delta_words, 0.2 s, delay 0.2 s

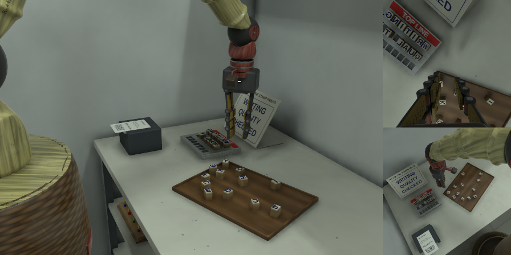R 131 420 1033, -1 100 0, 93 1 -37, 28. Base. Camera 531, 0 37 93, 100 0 0

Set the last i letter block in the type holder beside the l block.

R right 49 down 5 near 83 cw 24 B500500500
